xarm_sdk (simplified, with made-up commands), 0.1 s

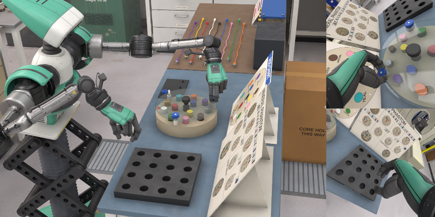R 432 -342 181, 0 -1 -100, 100 1 0, 31, tips 15 24 124, 23 70 125, 6 70 125, -10 40 66, -22 39 59. L 668 95 95, 0 1 -100, -28 96 0, 19, tips 17 -30 124, 24 -63 125, 6 -65 125, -10 -40 59, -21 -39 53. Base. Camera 849 -1540 1039, -20 83 -52, 98 20 -5
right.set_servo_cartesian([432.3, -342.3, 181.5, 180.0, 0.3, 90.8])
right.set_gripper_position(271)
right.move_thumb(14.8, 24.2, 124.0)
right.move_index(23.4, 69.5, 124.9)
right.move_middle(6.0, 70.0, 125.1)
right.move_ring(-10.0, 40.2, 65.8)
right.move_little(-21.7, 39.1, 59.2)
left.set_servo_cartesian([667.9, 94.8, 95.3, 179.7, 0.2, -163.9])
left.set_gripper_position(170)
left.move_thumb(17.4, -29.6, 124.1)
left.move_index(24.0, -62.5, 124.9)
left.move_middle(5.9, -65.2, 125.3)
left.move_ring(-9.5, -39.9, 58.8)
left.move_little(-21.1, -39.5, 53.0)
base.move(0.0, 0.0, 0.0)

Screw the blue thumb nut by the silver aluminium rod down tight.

right.set_servo_cartesian([432.9, -342.0, 181.2, 180.0, 0.3, 90.8])
right.set_gripper_position(267)
right.move_thumb(15.1, 24.5, 124.1)
right.move_index(23.4, 69.4, 125.0)
right.move_middle(6.0, 69.8, 125.1)
right.move_ring(-10.0, 40.3, 65.8)
right.move_little(-21.5, 39.1, 59.1)
left.set_servo_cartesian([668.9, 93.6, 95.9, 179.7, 0.2, -159.9])
left.set_gripper_position(174)
left.move_thumb(17.4, -28.6, 124.1)
left.move_index(24.0, -63.5, 124.8)
left.move_middle(5.8, -66.2, 125.3)
left.move_ring(-9.5, -39.8, 60.0)
left.move_little(-20.7, -39.4, 53.4)
base.move(0.2, 0.1, 0.0)
